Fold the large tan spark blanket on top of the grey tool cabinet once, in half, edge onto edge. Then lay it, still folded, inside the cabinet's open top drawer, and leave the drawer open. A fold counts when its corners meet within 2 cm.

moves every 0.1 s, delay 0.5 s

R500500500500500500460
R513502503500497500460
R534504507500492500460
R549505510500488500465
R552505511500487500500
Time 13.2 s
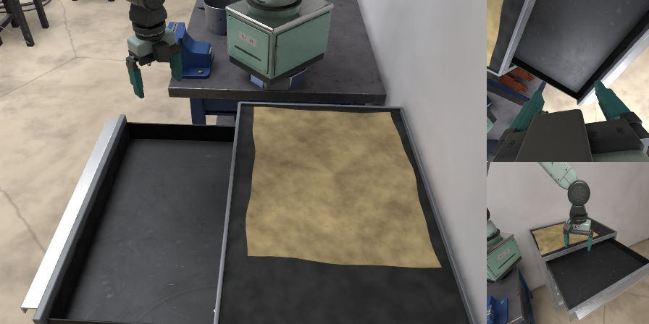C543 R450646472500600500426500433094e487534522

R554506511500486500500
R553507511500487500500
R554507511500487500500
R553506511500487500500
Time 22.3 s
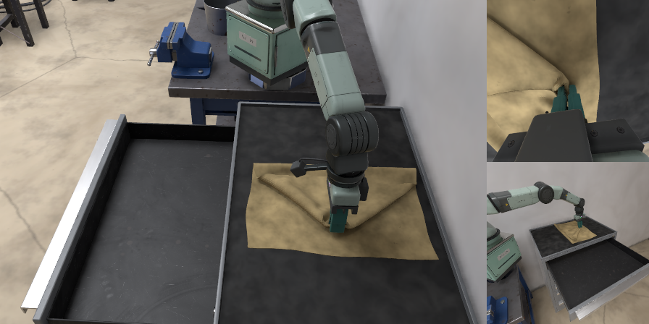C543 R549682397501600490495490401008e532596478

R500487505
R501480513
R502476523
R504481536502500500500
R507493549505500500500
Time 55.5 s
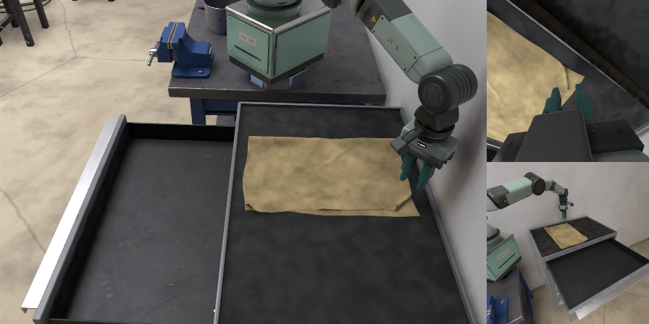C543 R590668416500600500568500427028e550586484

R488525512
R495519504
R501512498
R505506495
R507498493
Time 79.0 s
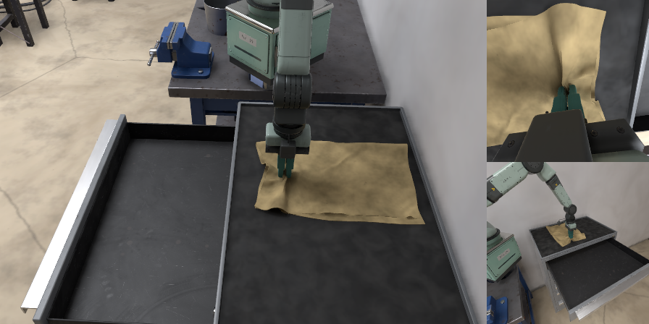C543 R524683438500600500400500505007e526561489

hold
hold
hold
hold
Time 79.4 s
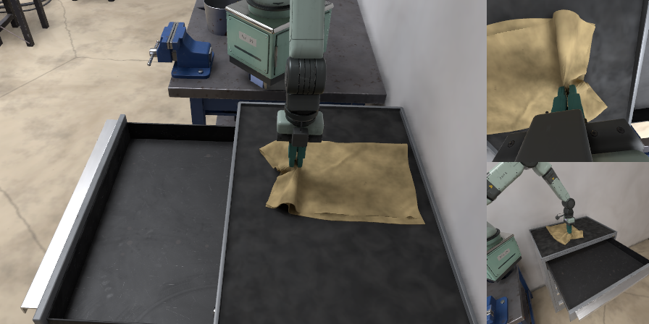C543 R530674438500600500400500505007e529555492

hold
R514484499
R527467498
R535457496
R534458497
R534458498
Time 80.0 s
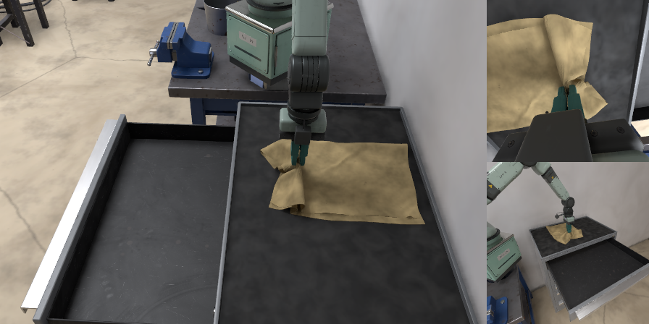C543 R531673438500600501400500505007e530554493

R533458498
R531456499
R528454499
R524452499
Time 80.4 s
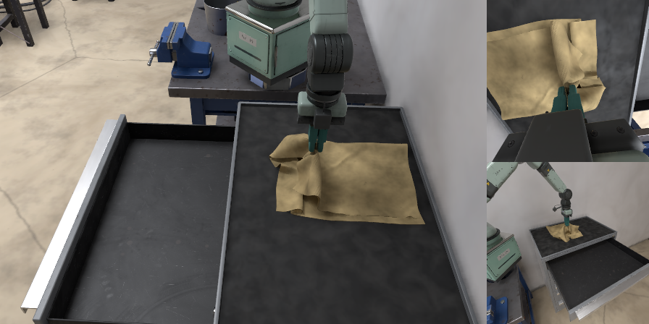C543 R541660437500600500400500505007e535549498

R520451500
R515449499
R513447498
R507451499
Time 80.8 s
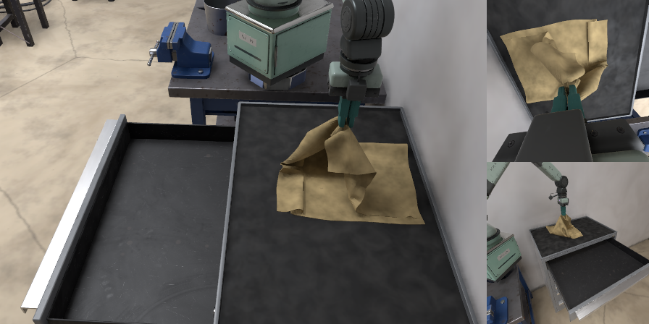C543 R553645436500600500400500505007e541543505

R503455500
R498459500
R496464500
R496477500
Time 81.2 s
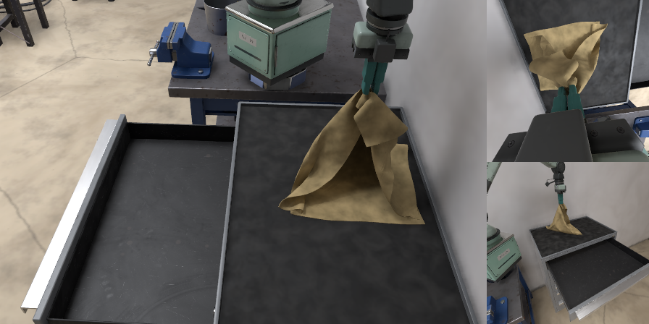C543 R562621436500600500400500505007e543538511

hold
hold
hold
R500500500
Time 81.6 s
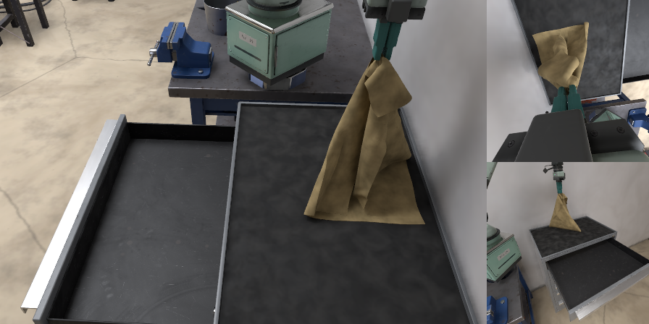C543 R563605436500600500400500505007e542535514

hold
hold
hold
hold
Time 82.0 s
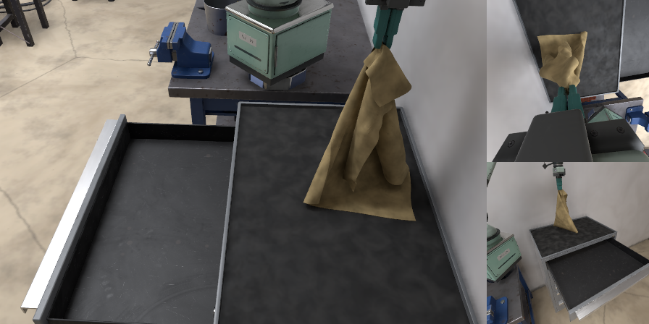C543 R562599436500600501400500505007e541534515

hold
hold
hold
hold
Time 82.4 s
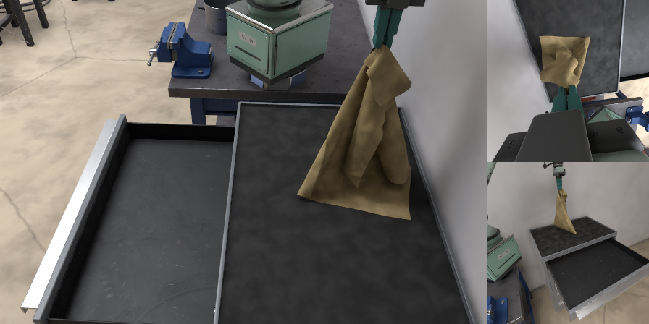C543 R562599436500600501400500505007e541534515

hold
hold
hold
hold
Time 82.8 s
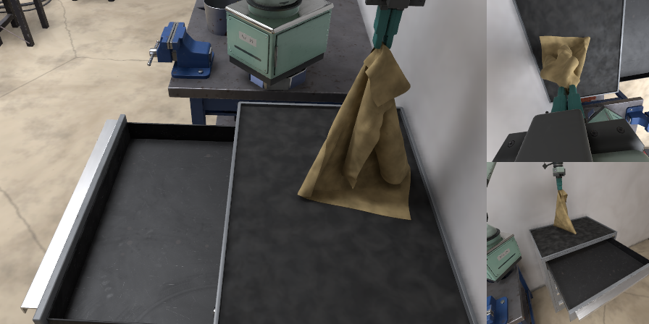C543 R562599436500600501400500505007e541534515

hold
hold
hold
hold
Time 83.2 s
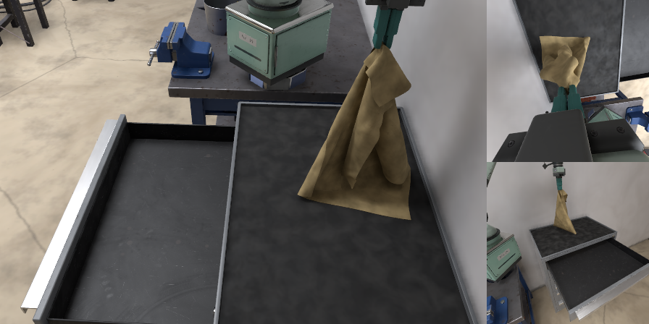C543 R562599436500600501400500505007e541534515

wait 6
R496508512
R492516524
R489520530
R488520530
R488521530
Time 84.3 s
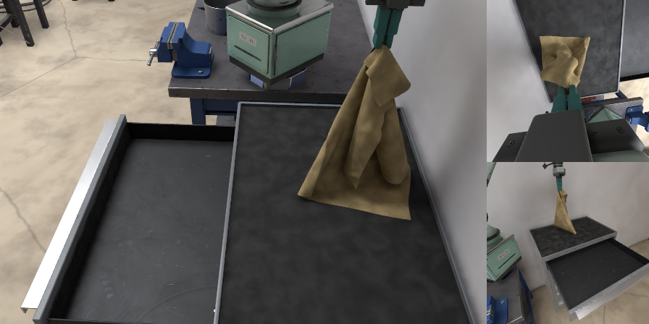C543 R562599436500600501400500505007e541534515

R488521529
R489522527500501500500
R489523527500502500500
R489524526500503500500
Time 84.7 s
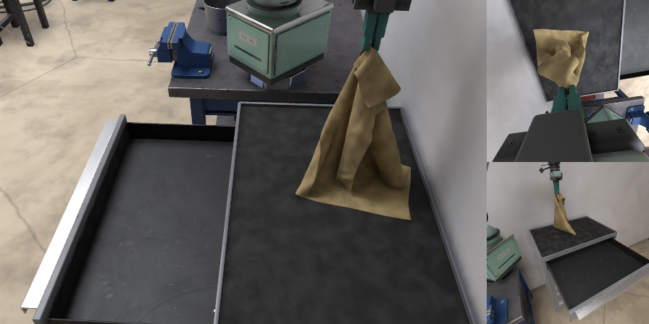C543 R559606445500600501400500505007e539529521

R488523526500504500500
R488525526500504500500
R488525526500504500500
R489524525500503500500
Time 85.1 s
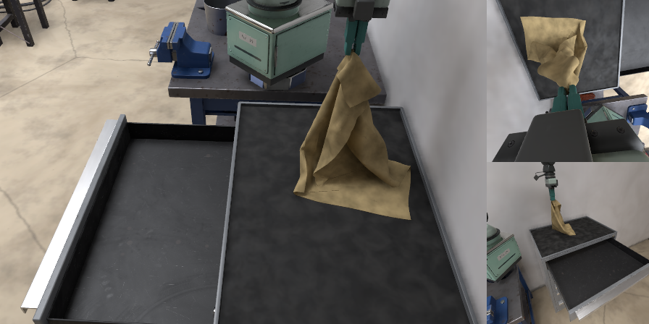C543 R555614455500600500400500506007e536524529

R489523524500503500500
R493515516
R497505506
hold
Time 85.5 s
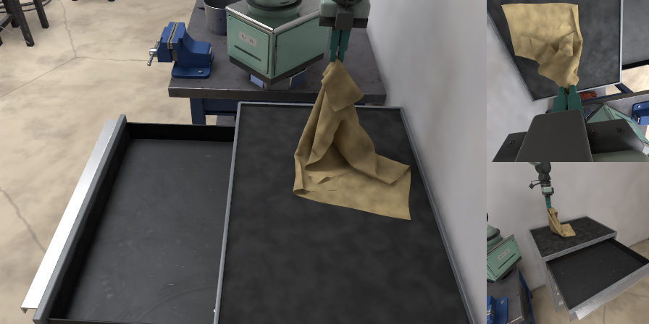C543 R549625467500600500401500511007e534521534

hold
hold
hold
hold
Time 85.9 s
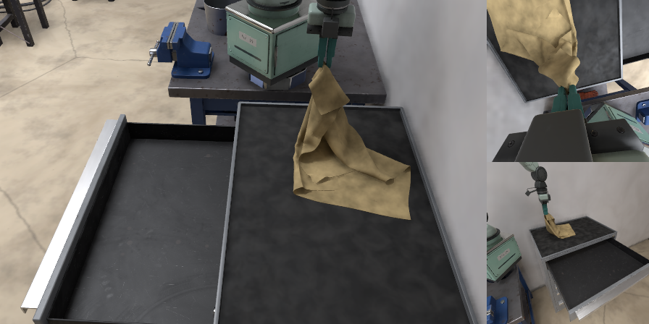C543 R545633475500600500401500515007e533520536

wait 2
R503513512500499500500
R506526524500497500500
R507533530500496500500
R507533530500495500500
R507534529500495500500
R507534526500496500500
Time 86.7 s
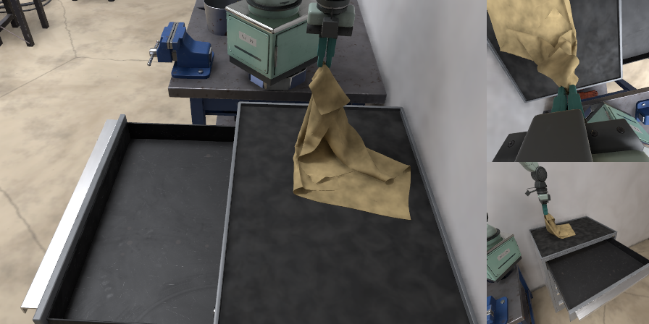C543 R545633475500600500401500514007e533520536

R507536523500497500500
R506535519
R505536516
R505537513
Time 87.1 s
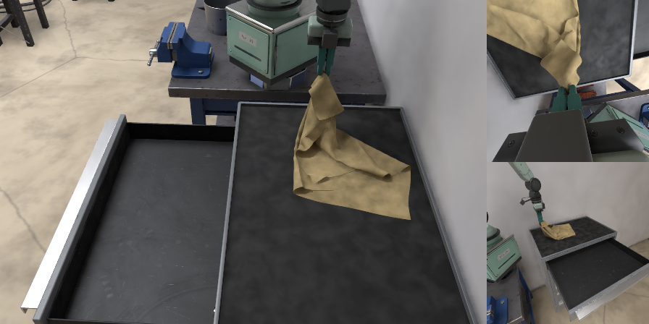C543 R548647488500600500400500508007e536521535

R503537508
R502536504
R501533501
R500529499
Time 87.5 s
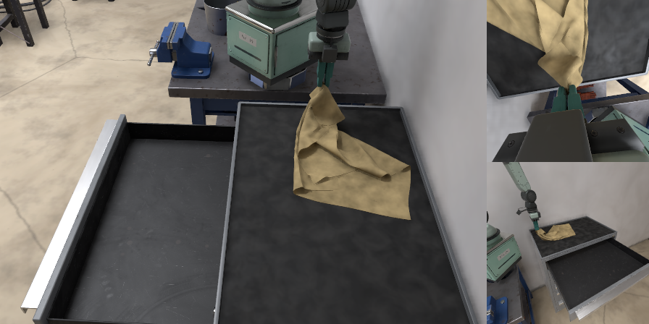C543 R551661496500600500400500505007e541526527

R500522499
R500515499
R500508499
hold
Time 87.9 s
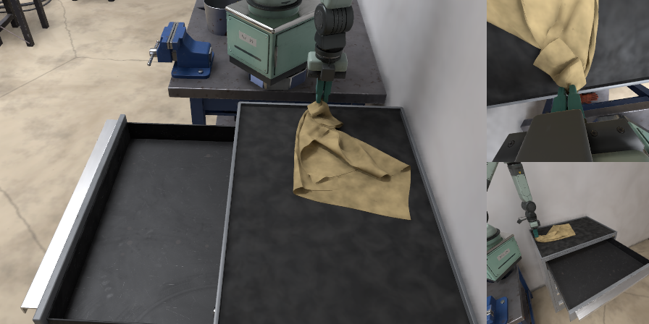C543 R552676500500600500400500505007e547536515

hold
hold
hold
R500503499501500500540
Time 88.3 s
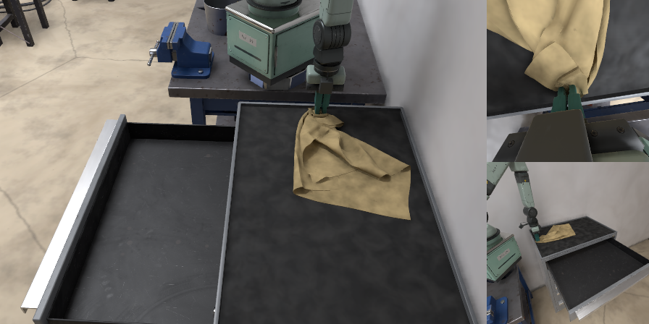C543 R552684499500600500400500505007e549544506

R500503498501500500540
R499503498500500500540
R499503499500500500536
R499503499
R499502498
R499495499
R499487498
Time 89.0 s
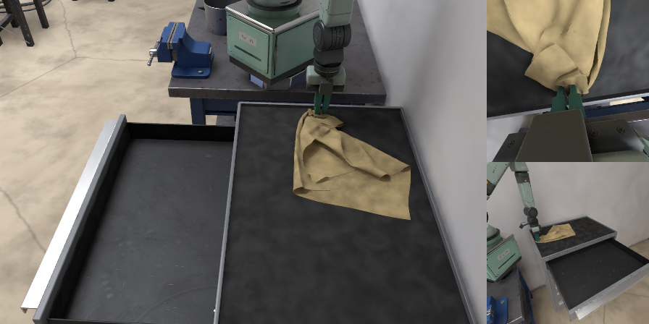C543 R552684499500600500400500505016e549544506

R499474495
R499463489
R496462478
R493468468
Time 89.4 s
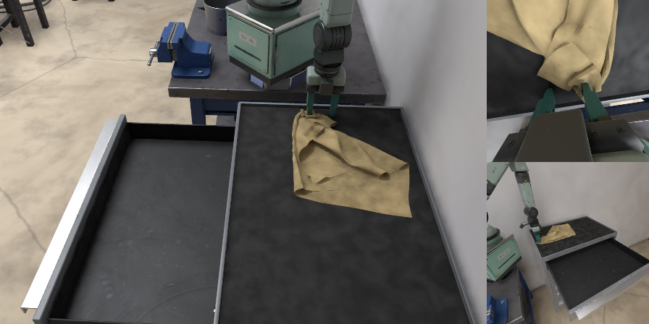C543 R552684498499600500400499505052e549544506

R490474460e480492504
R489478456e481497498
R488480454e485501494
R490482459
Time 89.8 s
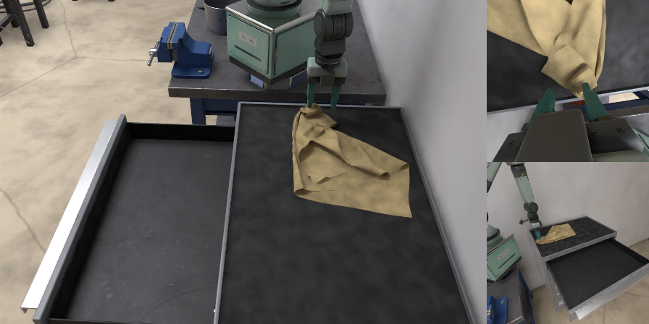C543 R551677496500600500400500505052e546536514

R493488473
hold
R500500499
hold
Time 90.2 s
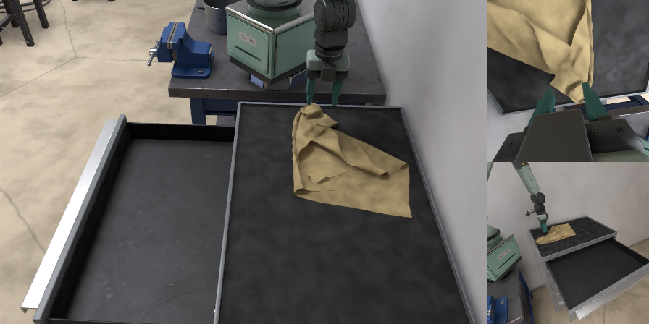C543 R548663480500600500400500505052e538532517

R503501498500499500480
R517506489500495500500
R534512479500491500500
R542515474500489500500
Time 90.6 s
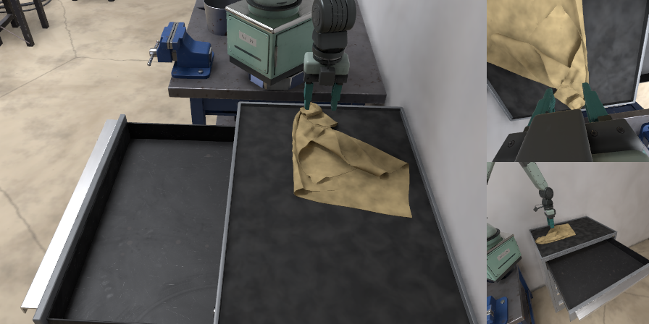C543 R545658469500600501400500505052e536532515

R543515474500488500500
R544514473499488500500
R543514473499489500500
R543514473500488499500
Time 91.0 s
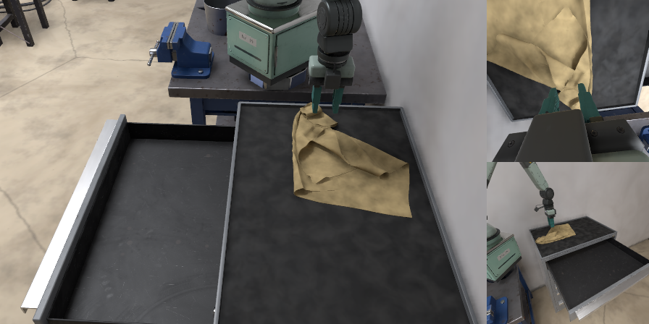C543 R550660466500600501400500501032e537534514

R541513475500489499500
R526508484500493500500
R510503494
hold
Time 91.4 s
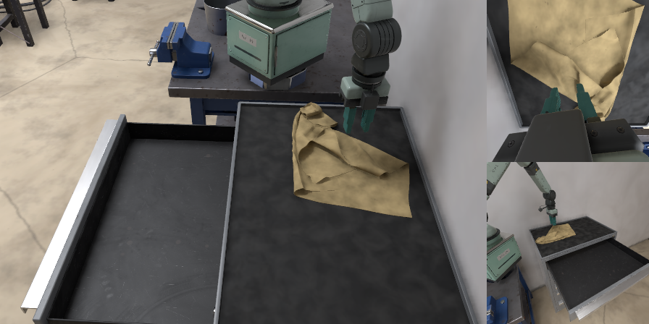C543 R568665455500600500401500484032e546544506

hold
hold
hold
R501512493499493500496
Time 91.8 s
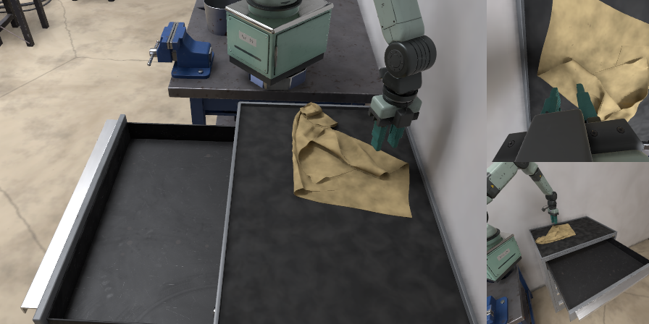C543 R581670447499600501404500472032e554555500

R501524486499485500500
R501530485500483500500
R500526488500486499500
R501521493
R500516497500497500500
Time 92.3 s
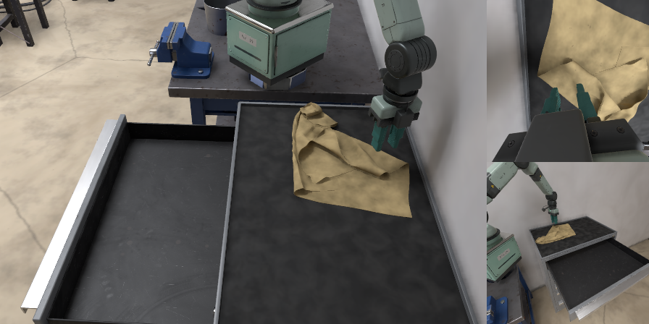C543 R581670447500600501404500472032e554555499

hold
R500503500
hold
hold
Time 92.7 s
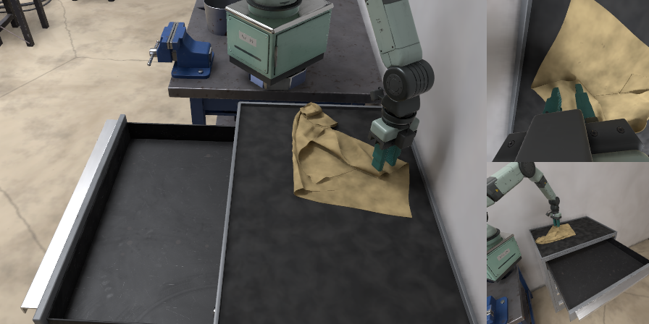C543 R582680442500600500412500453028e554564493

hold
R500500500500500500490
R501500501500500500490
R501500501500500500490
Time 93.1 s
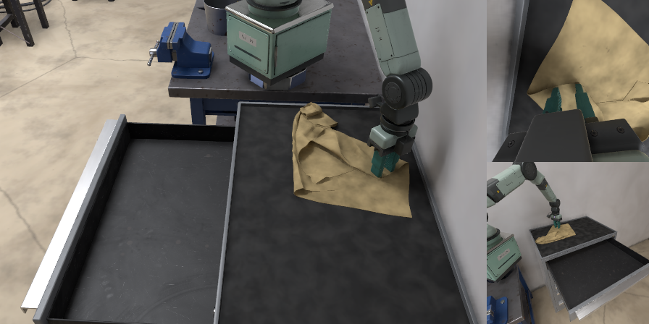C543 R582684441500600500413500451028e554568492

R502500502500500500481
hold
R502499502
R503492503
R505484505
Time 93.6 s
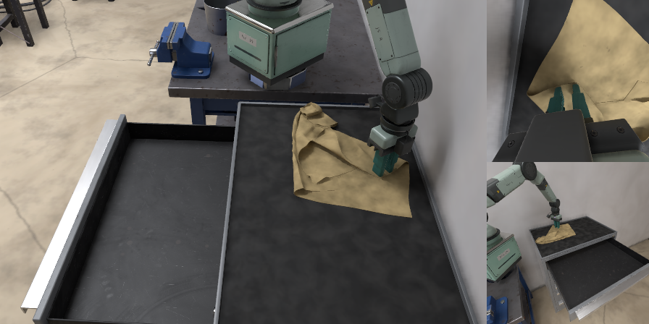C543 R582684441500600500413500451018e554568492

R506480506
R505481506
R503487504
hold
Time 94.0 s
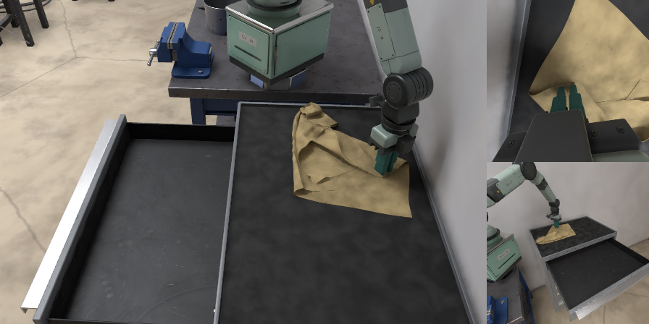C543 R583684442500600500413500451003e555567492

hold
hold
R497502498500493499532
R493504495501485499500
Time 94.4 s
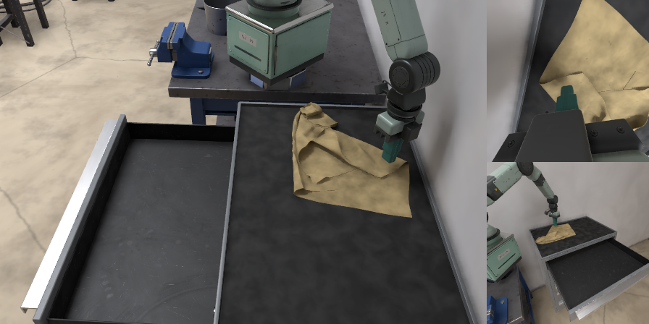C543 R585676444500600500413500451000e555562495

R490505494502481499500
R491505495502481499500
R491505495501482498500
R491506495501481498500
R491505495501481498500
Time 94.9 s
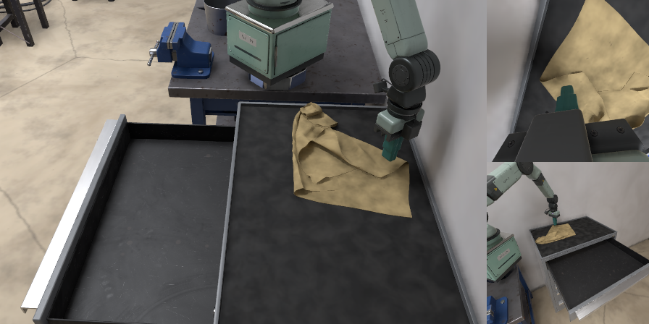C543 R584676444501600500416501445001e554561495

R492506496501483499500
R495510497501489499500
R498513499
R499512500
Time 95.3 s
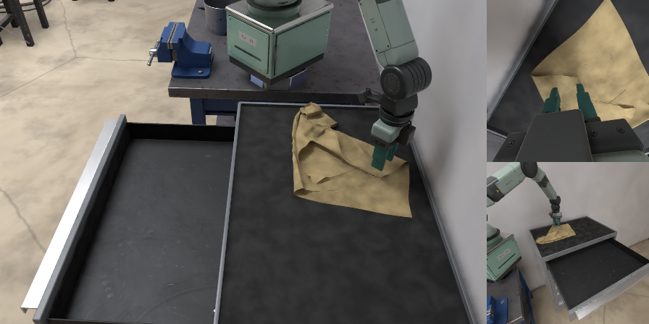C543 R581679442502600503434504425032e549564492

R499510500
hold
hold
hold
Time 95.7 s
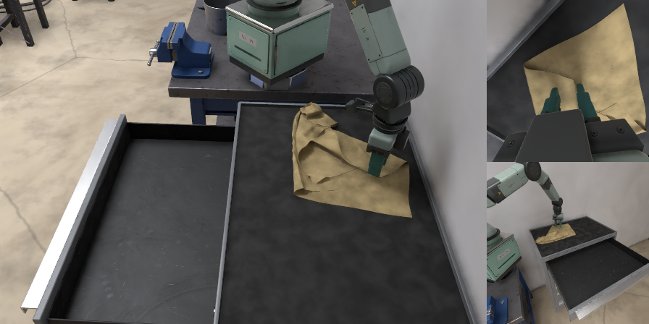C543 R578682440503600505451506413032e544567488

R500502501500500500490
R501502502500500500490
R501501502500500500490
R501501502500500500490
R501501503500501500490
